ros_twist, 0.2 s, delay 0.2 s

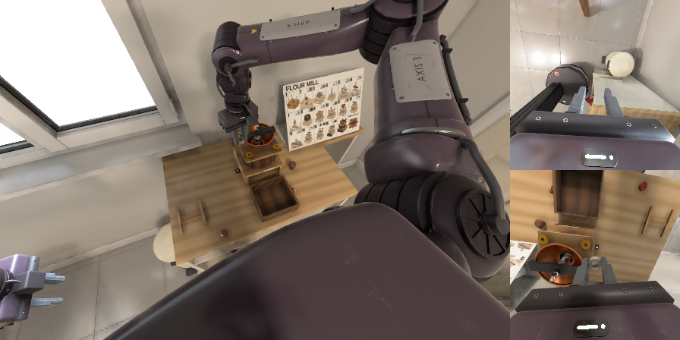R 505 -232 255, 0 0 -100, -2 100 0, 22. L 365 340 212, 1 0 -100, 98 -17 1, 35. Base. Head -33 56. Camera 115 -38 713, 47 -30 -83, -54 -84 0

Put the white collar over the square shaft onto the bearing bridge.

right_twist: {linear: {x: 0.070, y: -0.167, z: 0.071}, angular: {x: 0.01, y: 0.01, z: -0.42}}
right_gripper: {position: 0.011}
left_twist: {linear: {x: 0.000, y: 0.000, z: 0.000}, angular: {x: 0.00, y: 0.00, z: 0.00}}
left_gripper: {position: 0.035}
cmd_vel: {linear: {x: 0.000, y: 0.000}, angular: {z: 0.00}}
head: {pan: 0.00, tilt: 0.00}
